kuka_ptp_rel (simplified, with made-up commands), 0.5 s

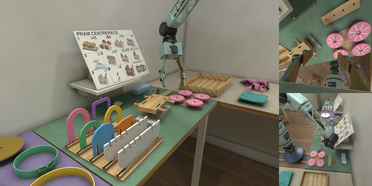R joints 22 57 78 10 72 6, 782 -242 138, -35 31 -89, -56 -83 -7, 112. Torso joints 192. Base. Camera 302 731 462, 57 -75 -34, -80 -61 0

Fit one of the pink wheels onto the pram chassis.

PTP_REL {A1 6.38, A2 13.65, A3 -17.64, A4 2.04, A5 25.71, A6 2.59}
